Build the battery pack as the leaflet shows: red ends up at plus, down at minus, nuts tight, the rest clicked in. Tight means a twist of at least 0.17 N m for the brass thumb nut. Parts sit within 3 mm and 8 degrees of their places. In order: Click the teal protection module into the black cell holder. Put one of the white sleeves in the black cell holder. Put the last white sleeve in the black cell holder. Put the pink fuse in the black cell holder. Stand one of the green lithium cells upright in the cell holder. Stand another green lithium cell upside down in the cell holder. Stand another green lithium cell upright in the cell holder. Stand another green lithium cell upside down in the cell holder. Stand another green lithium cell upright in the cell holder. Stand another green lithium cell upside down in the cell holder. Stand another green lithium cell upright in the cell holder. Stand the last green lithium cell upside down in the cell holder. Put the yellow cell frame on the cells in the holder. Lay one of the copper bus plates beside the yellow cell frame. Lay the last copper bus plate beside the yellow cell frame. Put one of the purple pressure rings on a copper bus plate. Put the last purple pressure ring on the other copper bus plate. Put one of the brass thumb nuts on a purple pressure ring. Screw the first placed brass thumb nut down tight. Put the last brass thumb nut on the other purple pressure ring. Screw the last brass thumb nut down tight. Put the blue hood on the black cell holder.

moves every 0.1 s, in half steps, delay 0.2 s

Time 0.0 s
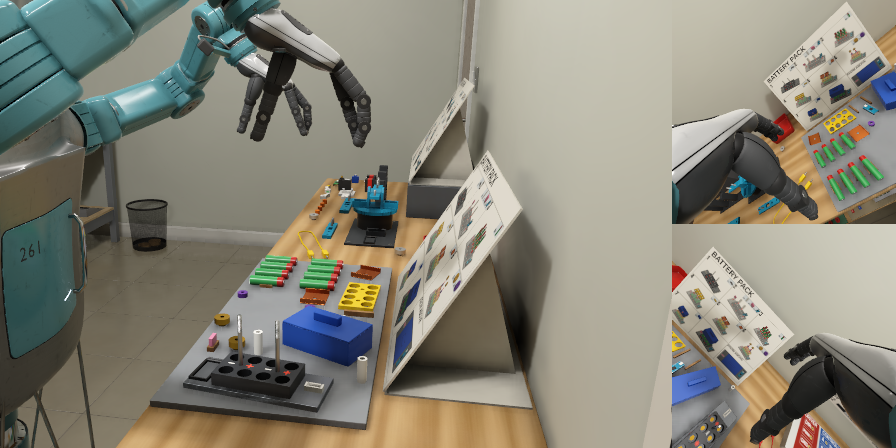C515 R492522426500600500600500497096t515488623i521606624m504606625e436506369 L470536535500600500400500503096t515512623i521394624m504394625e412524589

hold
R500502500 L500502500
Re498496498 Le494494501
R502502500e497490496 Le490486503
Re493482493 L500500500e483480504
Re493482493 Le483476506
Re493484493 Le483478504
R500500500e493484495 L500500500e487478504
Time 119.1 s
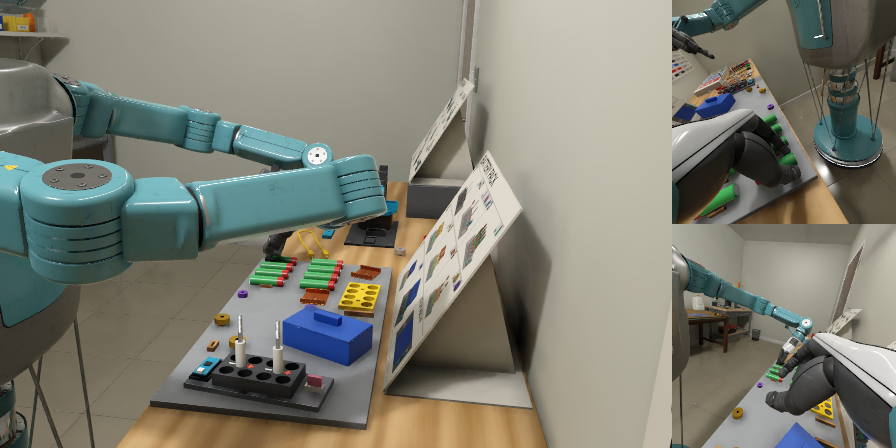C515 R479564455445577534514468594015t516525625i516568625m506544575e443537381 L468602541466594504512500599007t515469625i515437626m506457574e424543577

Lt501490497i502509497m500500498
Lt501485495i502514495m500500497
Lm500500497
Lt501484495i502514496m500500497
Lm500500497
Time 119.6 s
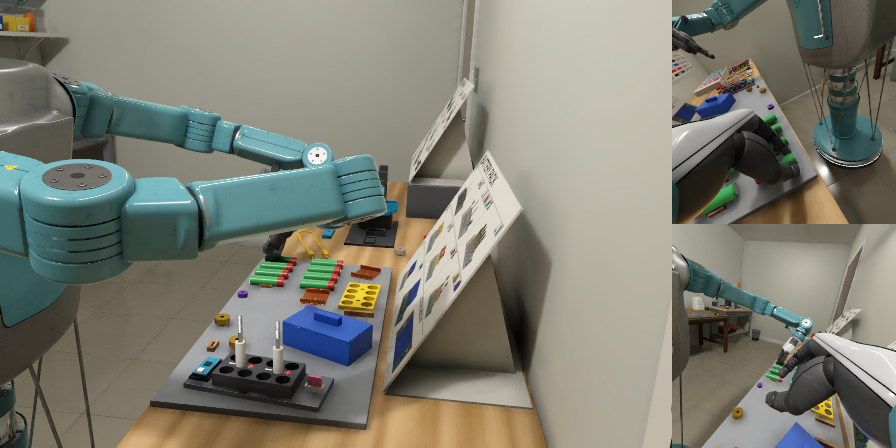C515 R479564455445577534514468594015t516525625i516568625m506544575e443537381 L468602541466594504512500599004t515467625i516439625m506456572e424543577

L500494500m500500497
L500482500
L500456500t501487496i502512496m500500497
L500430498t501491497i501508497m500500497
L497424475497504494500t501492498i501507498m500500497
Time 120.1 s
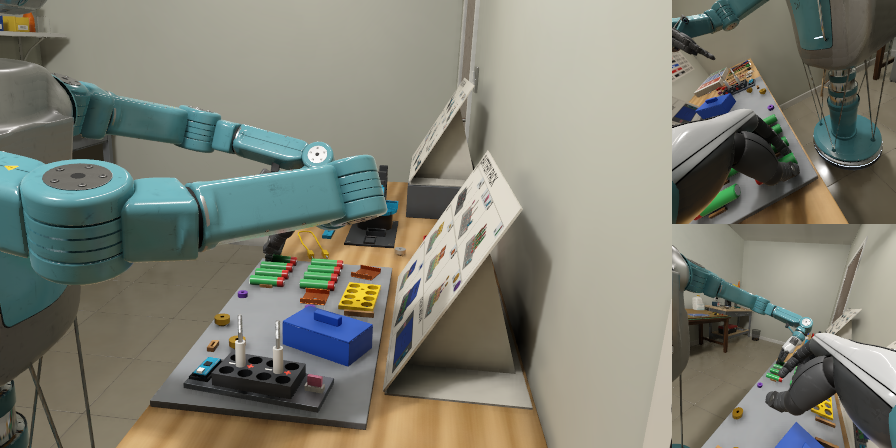C515 R479564455445577534514468594015t516525625i516568625m506544575e443537381 L468601541466594504512500599004t515467625i516439626m506456568e424543578

L494440435492510481500m500499498e490474513
L492460406490514470500t501492498
L489474396488516468500
L489480392486516468500t501490497i501510497
L489484392486516466500t501489497i501511497m500500499
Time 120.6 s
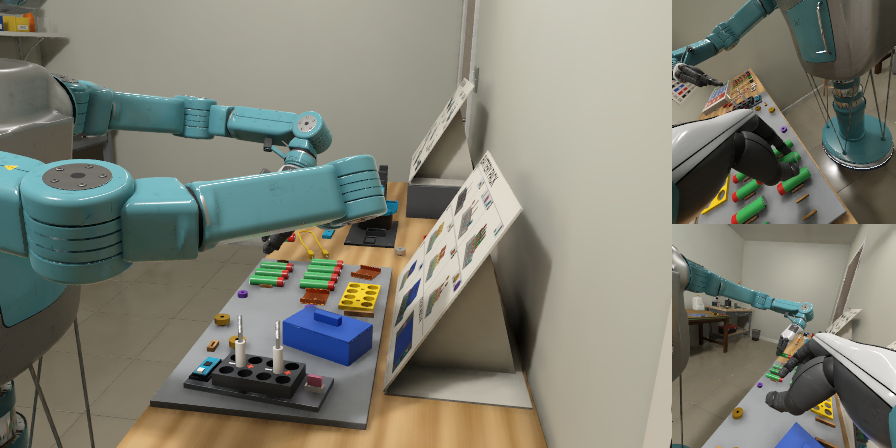C515 R479564455445577534514468594015t516525625i516568625m506544575e443537381 L468585529478598502518502598005t515467625i516439626m506455565e422537581

L489486392486516466500t501488496i502512496e516502486
L490486392486516466500t501487496i502513495e520502482
L490488392488516466500t501485496i502515495m500500499e525504477
L491490394488516466500i502514495
R500500500 L491490394486516466500
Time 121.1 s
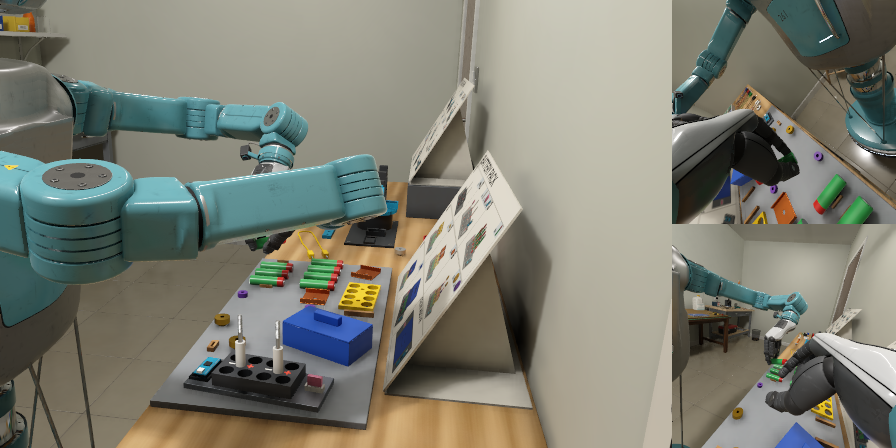C515 R479563455445577534514468594015t516525625i516568625m506544575e443537381 L466581504505600493532505595005t515467625i516439626m506455564e425538578

L489492394486516466500
L491492398488516468500
L492494404488514470500e534506454
L493496429491510477500
L496496465
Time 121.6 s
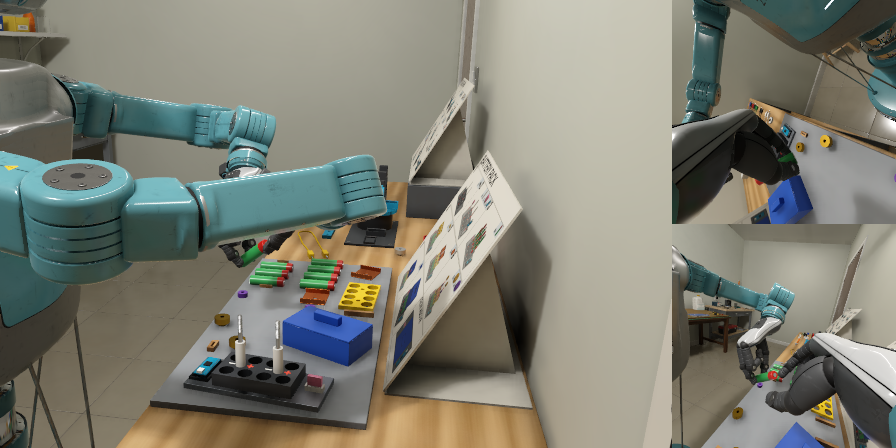C515 R479564455445577534514468594015t516525625i516568625m506544575e443537381 L465578473534592479548502588004t515467625i515439626m507455563e434541567

Lt501487496i502512496
L500500502498502500500t501492498i501508498
Lt501493498i501507498m500500501
hold
Lm500500502
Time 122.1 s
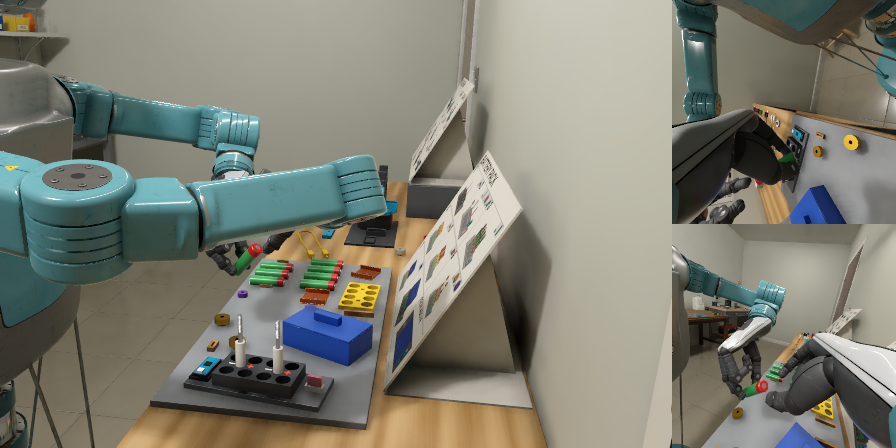C515 R479564455445577534514468594015t516525625i516568625m506544575e443537381 L464577463542587474553500585005t515467625i515439626m507455563e438541563

L502500500
hold
hold
hold
R485510504507502505500
